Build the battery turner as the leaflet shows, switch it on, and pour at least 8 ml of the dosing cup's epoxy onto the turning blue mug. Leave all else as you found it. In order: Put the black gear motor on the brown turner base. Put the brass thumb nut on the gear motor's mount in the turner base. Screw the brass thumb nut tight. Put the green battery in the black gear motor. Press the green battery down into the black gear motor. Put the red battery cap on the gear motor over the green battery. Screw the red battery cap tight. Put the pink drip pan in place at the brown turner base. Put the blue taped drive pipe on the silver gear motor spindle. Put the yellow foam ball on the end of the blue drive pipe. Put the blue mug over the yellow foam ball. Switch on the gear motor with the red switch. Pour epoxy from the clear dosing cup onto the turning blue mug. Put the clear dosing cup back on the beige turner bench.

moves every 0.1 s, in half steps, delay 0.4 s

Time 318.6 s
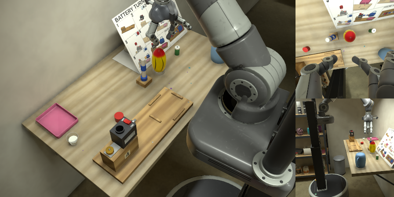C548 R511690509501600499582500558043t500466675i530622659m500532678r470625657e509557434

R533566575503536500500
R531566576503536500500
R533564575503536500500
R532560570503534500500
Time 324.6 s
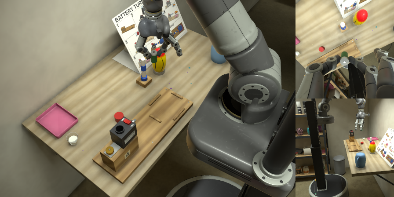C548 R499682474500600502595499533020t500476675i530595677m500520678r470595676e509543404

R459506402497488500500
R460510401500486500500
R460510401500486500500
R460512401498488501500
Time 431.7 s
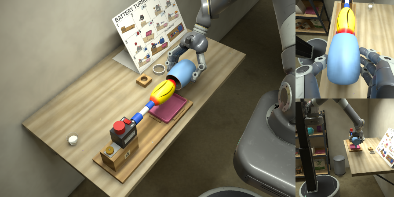C548 R531715481460578451422499562088t500441676i530549678m500552678r470545678e591589457

hold
hold
R499498498
R497498495
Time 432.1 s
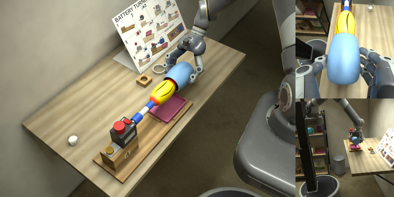C548 R529715479460578451422499562088t500441676i530549678m500552678r470545678e590588457

R489496484
R479496473
R473498465
R469498463
R470498460
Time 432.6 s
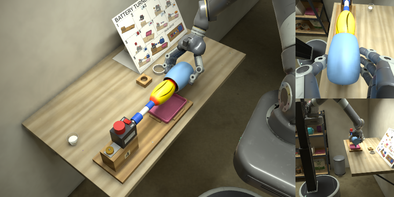C548 R529715478460578451422499563088t500441676i530549678m500552678r470545678e590588457

R471498459
R470498460
R469498463
R474498467
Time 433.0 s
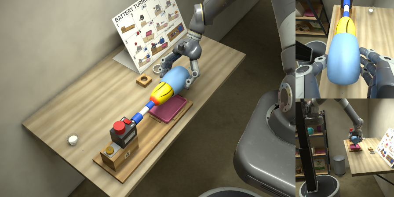C548 R523715471460578451422499562088t500441676i530549678m500552678r470545678e587585456

R480498475
R486496483
R491494487
R491496487500498500500
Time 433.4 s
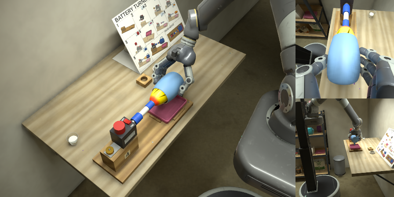C548 R516715463460578451422499563088t500441676i530549678m500552678r470545678e584583454

hold
R491498487
hold
hold
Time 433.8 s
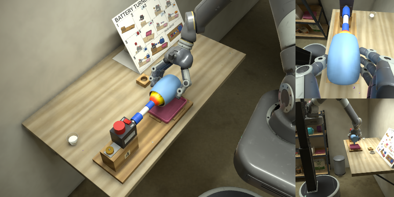C548 R514715460460578452422499563088t500441676i530549678m500552678r470545678e583581454

R494500492
R498500494
R502500499
R504500502
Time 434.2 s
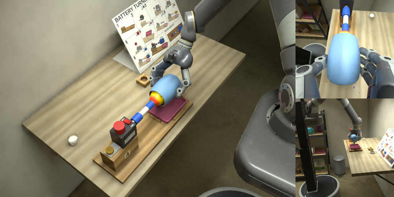C548 R514715460460578452422499563088t500441676i530549678m500552678r470545678e583581454

R504500502
R504500502
hold
R505500504
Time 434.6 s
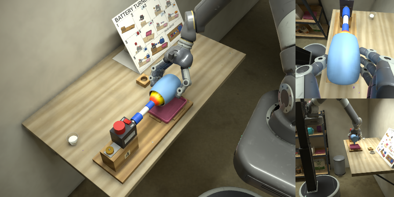C548 R514715460460578451422499562088t500441676i530549678m500552678r470545678e583581454

R504502502t500522499i500487499m500487500r500489499
R500500500t500507500i500496500m500496500r500496500
R498500497t500499500i500501500m500501500r500501500
Rt500498500i500502500m500502500r500502500
R498500497t500497500i500503500m500503500r500503500
Rt500496500i500504500m500504500r500504500
R500498500t500488500i500516500m500512500r500520500
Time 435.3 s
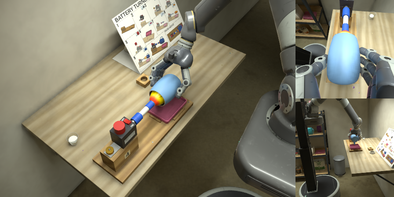C548 R514715460460578451422499563089t500440676i530550678m500553678r470546678e583582454

R507490507t500481500i500521500m500519500r500526500
R513478515t500485500i500519500m500518500r500524500
R520460525i500513500m500512500
R527446532i500506500
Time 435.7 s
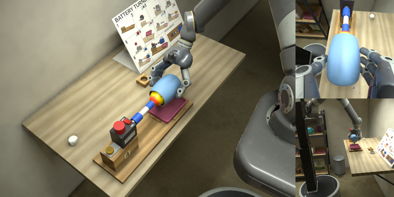C548 R514715460461578451422499562097t500436676i530553678m500556678r470550678e583582454

R531442534
R530444533
R523456526t500500499
R514470517
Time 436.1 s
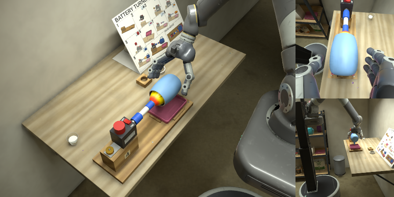C548 R517708464461578452422499562131t500421676i530575678m500576678r470576679e584578452

R506486508
hold
Rt500500501
hold
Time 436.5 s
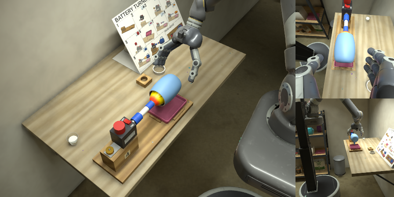C548 R523697470461578452422499562132t500421676i530576678m500577678r470576679e588572449

Ri500501500
Rt500498501i500508499m500502500r500508498
Rt500493501i500524494m500507500r500519495
Rt500492501i500532489m500511500r500535488
Rt500492501i500539480m500511500r500535485
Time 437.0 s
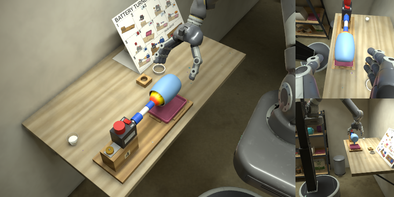C548 R523696471461578451422499562133t500421676i530576678m500577678r470576679e589571449

Rt500495500r500526486
Rt500494499r500513491
Ri500506495r500509493
Rt500497499i500502498
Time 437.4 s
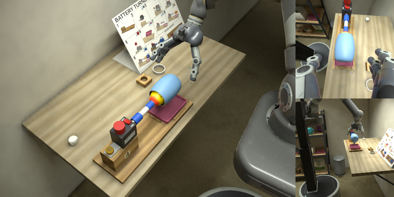C548 R523696471461578451422499562149t500414677i530603671m500586678r470602672e589571449

R499498498t500504500m500496500
R492498489502500499500t500512500m500488500
R484496474507500495500
R471494447511500492500t500509499m500490499
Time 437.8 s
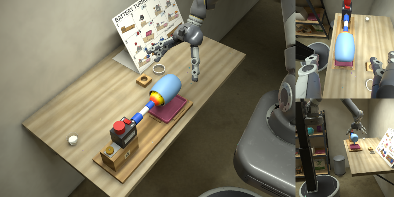C548 R523696471461578451422499562152t500407676i530624657m500590678r470623658e589571449

R460490425515500487500t500508499m500490499
R454488410519500485500t500507499m500489499
R451486405522500482500t500507500m500488500
R448488405522500482500t500507500m500488500
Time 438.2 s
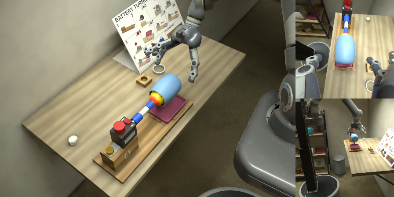C548 R521696467462580454422499562138t500418677i530624657m500579679r470625657e587569447

R446490406522500482500t500507500m500487500
R448490407520498483500t500508500m500488500e437458424
R449488406520498483500t500508499m500488500e448466429
R451488405522498482500t500509499m500488500e448472429
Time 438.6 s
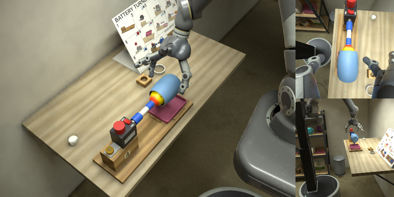C548 R511694448473590466422500562117t500426676i530624657m500566678r470625657e576555435

R450488403522500482500t500509500m500495500e445478428
R448492405520500483500t500510500m500495500e443488432
R449498413520500486500t500510500m500496500e442496441
R462504431516500489500t500510500e448502451
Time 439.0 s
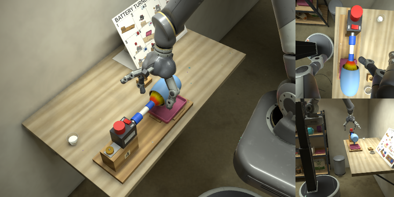C548 R500692427485597481421500562094t500434676i530624657m500551678r470625657e562545418

R473506451511500492500t500510500
R484508474505500494500t500502500i500500501m500495500
R495508489t500510499i500496503m500482497r500497503
Rt500501500i500500501m500499500r500500499
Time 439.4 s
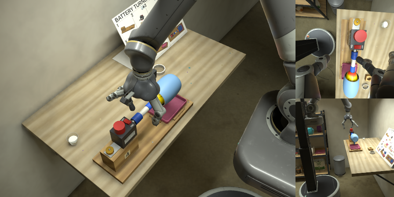C548 R489691408496600496421500562077t500445676i530624657m500545678r470625657e550542404

Rt500512499i500497503m500489498r500498502
R500500500t500501500i500503498m500510501r500502498
Ri500501499
hold
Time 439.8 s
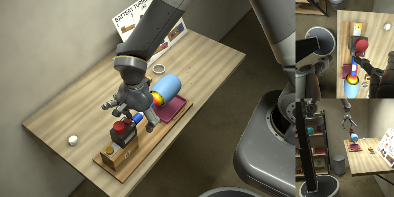C548 R486692403500600499421500562059t500453676i530623658m500534677r470624658e543544398

Rm500504501r500502498
R500502500
R500506503
R498512504
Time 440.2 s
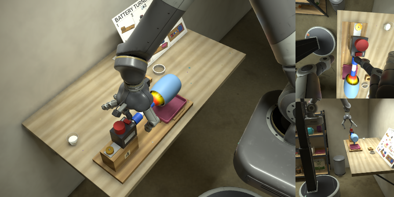C548 R486693403500600499421500562061t500456675i530624658m500540677r470623659e543544398

R496518505501500502500
R497522502
R498522501
R498522501
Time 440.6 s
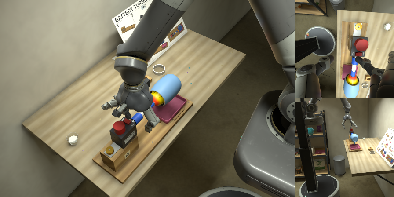C548 R486693403500600499421500562065t500455675i530624657m500543678r470622659e543544399

R500524503
R501520502
R502514499
hold
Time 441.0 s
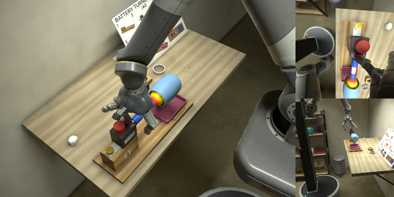C548 R485698404499600500421500562065t500455675i530624657m500543678r470622659e540547400

Rm500501501
R502498499m500501501
R502482499
R502466499
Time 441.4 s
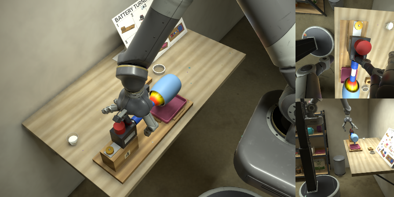C548 R485701404498600500421498562064t500455675i530624657m500542677r470622659e537549400

R502458499
R502470499
R498488501
R498498501
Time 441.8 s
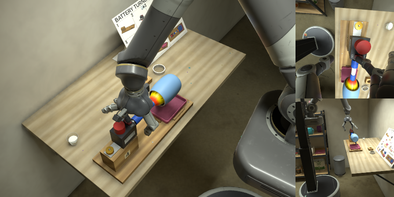C548 R485699404499600500421499562065t500455675i530624657m500543678r470622659e538548400

hold
hold
hold
hold
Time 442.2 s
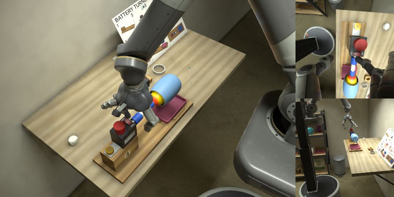C548 R485693404499600500421499562065t500455675i530624657m500543678r470622659e542544398

hold
hold
hold
hold
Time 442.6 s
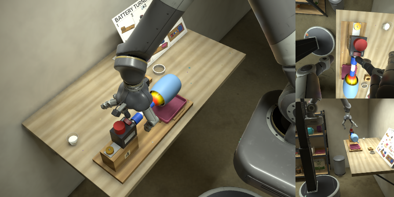C548 R485693404499600500421499562065t500455675i530624657m500543678r470622659e542544399

hold
hold
hold
hold
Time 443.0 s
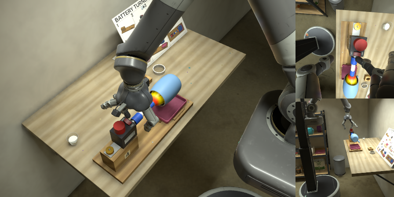C548 R485693404499600500421499562065t500455675i530624657m500543678r470622659e542544399

R498500501
R488496504498504501500
R474490508498508504500
R451482514496514508500
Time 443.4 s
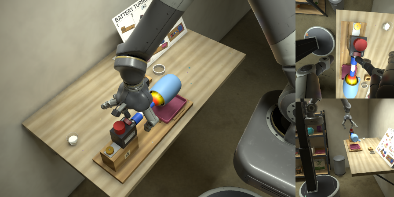C548 R485693404499600500421499562065t500455675i530624657m500543678r470622659e542544399

R431476519494518512500
R414478523492522513500
R403484526491524516500
R401492525490526517500
